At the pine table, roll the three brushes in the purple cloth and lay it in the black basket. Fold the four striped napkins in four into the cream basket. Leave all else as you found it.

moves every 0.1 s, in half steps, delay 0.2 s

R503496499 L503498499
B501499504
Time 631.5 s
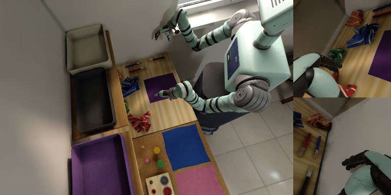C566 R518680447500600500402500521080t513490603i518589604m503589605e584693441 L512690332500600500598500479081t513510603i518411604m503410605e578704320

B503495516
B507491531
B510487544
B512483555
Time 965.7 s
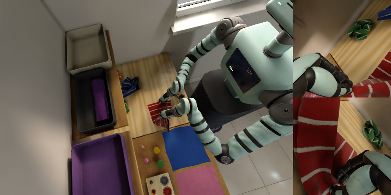C566 R517733342504600501404504473012t513526605i518551605m503550605e569695415 L513693303499600500599501514000t512467605i518462604m503459605e579674250

Rm500495500
Rt500504500i500495500m500495500
Rt500507500i500494500m500494500
Rt500508499i500493499m500494499
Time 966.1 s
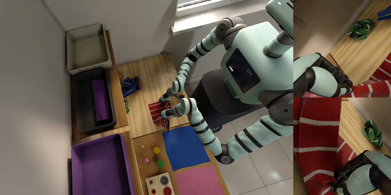C566 R517733342504600501404504473003t513530605i518547606m503545606e569695414 L513693303499600500599501514000t512467605i518462604m503459605e579674250

Rt500505499i500496499m500498499
Rt500512496i499492497m500495498
Rt501516494i499490496m501494497
hold
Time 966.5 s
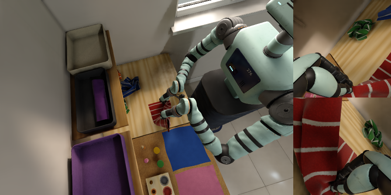C566 R517733342504600501404504473001t513530606i518545606m503542606e569695414 L513693303499600500599501514000t512467605i518462604m503459605e579674250

Rt501517495
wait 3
R503502503
R503498503
R501492503499500502500
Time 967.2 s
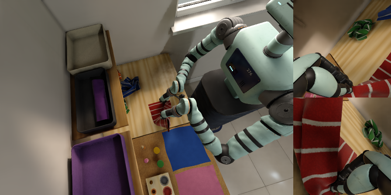C566 R517733342505600501404505473000t513530606i518542605m504542606e569695414 L513693303499600500599501514000t512467605i518462604m503459605e579674250

R501488503m500493497
R501486503
R502484501
R502484501499500502500i499492497
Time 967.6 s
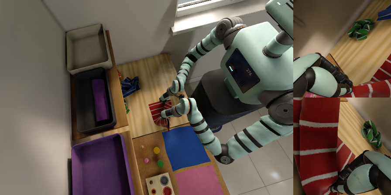C566 R517732342504600501404504473000t512530606i518542605m504542606e569695415 L513693303499600500599501514000t512467605i518462604m503459605e579674250

R499484502
R493474508t501518495
R487462514i498492497
R483458518499500502500
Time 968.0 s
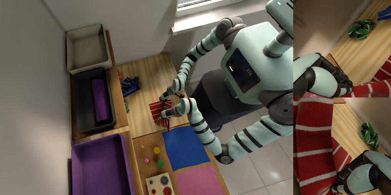C566 R516729342503600501404503473000t512530606i519541605m503542607e569695415 L513693303499600500599501514000t512467605i518462604m503459605e579674250

R483458518m501493497
R483458518e483490507
R483458518e480490508
R483458518501500503500
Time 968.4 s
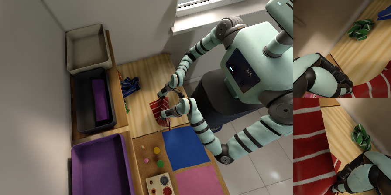C566 R512720346502600500404502473000t512530606i518542605m504542607e567694416 L513693303499600500599501514000t512467605i518462604m503459605e579674250

R483458518
R486458516499500502500
R486458516
R485458518
